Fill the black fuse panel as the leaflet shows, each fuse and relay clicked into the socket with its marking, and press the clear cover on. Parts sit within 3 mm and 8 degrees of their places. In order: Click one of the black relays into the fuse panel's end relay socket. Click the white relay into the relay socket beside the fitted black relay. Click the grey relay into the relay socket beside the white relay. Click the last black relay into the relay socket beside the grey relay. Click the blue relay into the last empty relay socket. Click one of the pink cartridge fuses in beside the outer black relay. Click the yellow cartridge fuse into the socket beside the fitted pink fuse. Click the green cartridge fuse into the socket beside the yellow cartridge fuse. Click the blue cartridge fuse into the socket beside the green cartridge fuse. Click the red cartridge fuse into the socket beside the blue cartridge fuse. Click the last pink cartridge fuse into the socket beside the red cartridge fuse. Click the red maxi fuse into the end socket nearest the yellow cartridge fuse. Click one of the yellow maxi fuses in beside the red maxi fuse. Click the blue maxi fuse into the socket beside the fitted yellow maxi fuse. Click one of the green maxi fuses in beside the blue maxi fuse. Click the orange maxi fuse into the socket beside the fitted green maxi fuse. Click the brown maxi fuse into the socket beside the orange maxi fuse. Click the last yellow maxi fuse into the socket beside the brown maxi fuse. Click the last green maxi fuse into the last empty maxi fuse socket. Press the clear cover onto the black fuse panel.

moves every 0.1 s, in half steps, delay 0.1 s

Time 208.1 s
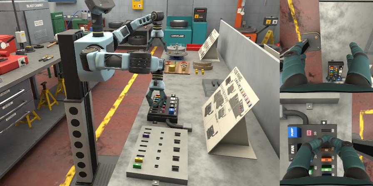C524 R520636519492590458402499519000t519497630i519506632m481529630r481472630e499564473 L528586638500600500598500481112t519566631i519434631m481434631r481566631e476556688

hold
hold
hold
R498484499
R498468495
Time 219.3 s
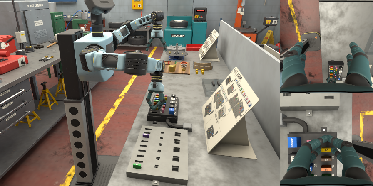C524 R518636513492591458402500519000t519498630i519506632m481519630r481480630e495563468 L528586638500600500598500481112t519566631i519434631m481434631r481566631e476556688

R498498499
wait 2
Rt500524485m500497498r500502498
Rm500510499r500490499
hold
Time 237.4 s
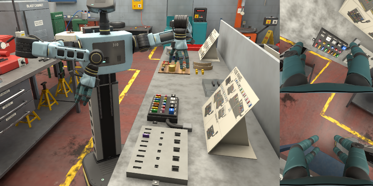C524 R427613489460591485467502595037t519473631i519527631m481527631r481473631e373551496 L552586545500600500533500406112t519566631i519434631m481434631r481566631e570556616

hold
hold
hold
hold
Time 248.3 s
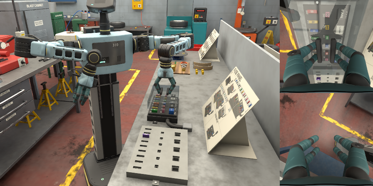C524 R425613490460590485469502595037t519473631i519527631m481527631r481473631e372551497 L533620531500600500598500482041t519527630i519470631m481471631r481528631e571565598

L499498502
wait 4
L498498504
hold
hold
L499498502
hold
hold
L501504503501502503500
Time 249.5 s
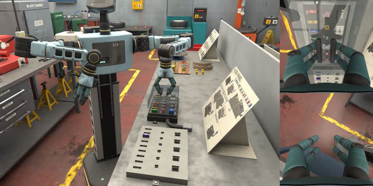C524 R425613490460590485469502595037t519473631i519527631m481527631r481473631e372551497 L533620531500600500598500482041t519527630i519470631m481471631r481528631e571565598

L501510503
L501518503
L499524502
L499528502
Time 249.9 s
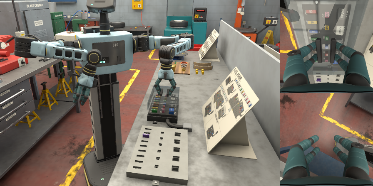C524 R425613490460590485469502595037t519473631i519527631m481527631r481473631e372551497 L534622531499600500598501481041t519527630i519470631m481471631r481528631e571566598

L499528502
L499526502
L498526504
L499524502
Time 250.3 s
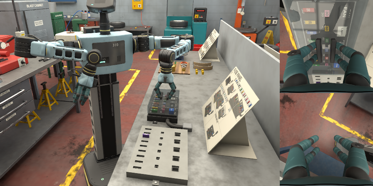C524 R425613490460590485469502595037t519473631i519527631m481527631r481473631e372551497 L534627531499600501598501481041t519527630i519470631m481471631r481528631e571567598

L499524502
L497520501
L497516501
L499516502t500472489m500545477
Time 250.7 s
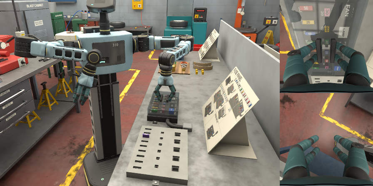C524 R425613490460591485469502595037t519473631i519527631m481527631r481473631e372551497 L534631531499600500598501481041t519527630i519470631m481471631r481528631e571569598

L499514502
L499506502
L499498502
L499496502
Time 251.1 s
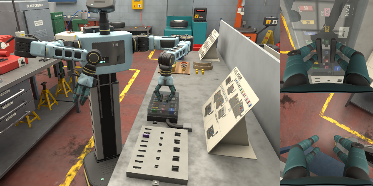C524 R425613490460591485469502595037t519473631i519527631m481527631r481473631e372551497 L534631531499600500598501481041t519528630i519470631m481471631r481528631e571569598

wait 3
L499498502t500485495i500525492m500525492r500476492
Lt500499500i500499500m500499500r500499500
L499500502t500502500i500498500m500498500r500502500
Lt500504500i500496500m500496500r500504500
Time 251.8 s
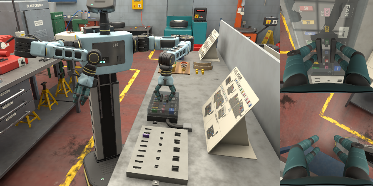C524 R425613490460590485469502595037t519473631i519527631m481527631r481473631e372551497 L534630531499600500598501481044t519529630i519468631m481469631r481529631e571569598

Lt500510500i500491500m500491500r500511500
Lt500514501i500487500m500487500r500514500
Lt500510501i500491500m500491500
Li500496500r500508500
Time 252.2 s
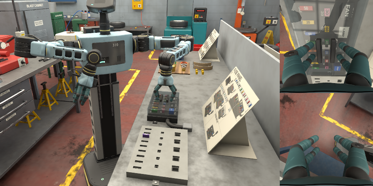C524 R425613490460590485469502595037t519473631i519527631m481527631r481473631e372551497 L534631531499600500598501481066t519541631i519459631m481459631r481540631e571569598

Lm500499500r500502500
hold
Lr500499500
hold
L499492502
L499482502
L498464504
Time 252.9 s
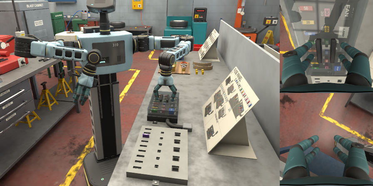C524 R425613490460590485469502595037t519473631i519527631m481527631r481473631e372551497 L534630531499600500598501481070t519543631i519457631m481457631r481543631e571569598

L498446504
L500428511
L502414520
L504414530e500472524
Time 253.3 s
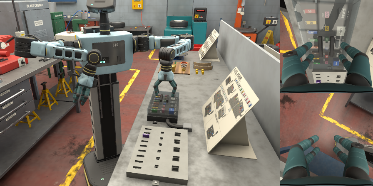C524 R425613490460590485469502595037t519473631i519527631m481527631r481473631e372551497 L534622532499600500598501481070t519543631i519457631m481457631r481543631e571567599

L505424533
L504442530
L502456525
L503470519
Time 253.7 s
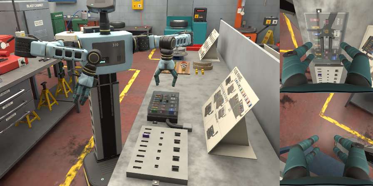C524 R425613490460590485469502595037t519473631i519527631m481527631r481473631e372551497 L535609536499600500598501481070t519543631i519457631m481457631r481543631e571563603

hold
hold
hold
hold
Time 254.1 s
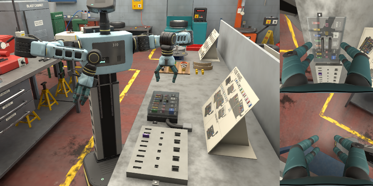C524 R425613490460590485469502595037t519473631i519527631m481527631r481473631e372551497 L535606539499600500598501481070t519543631i519457631m481457631r481543631e571562605

hold
hold
hold
hold
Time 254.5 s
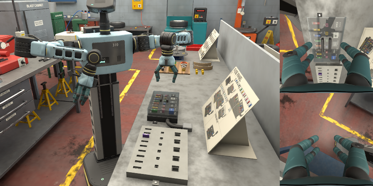C524 R425613490460590485469502595037t519473631i519527631m481527631r481473631e372551497 L535606539499600500598501481070t519543631i519457631m481457631r481543631e571562605

hold
hold
hold
hold
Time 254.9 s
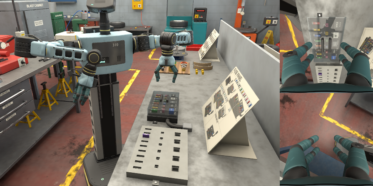C524 R425613490460590485469502595037t519473631i519527631m481527631r481473631e372551497 L535606539499600500598501481070t519543631i519457631m481457631r481543631e571562605

done
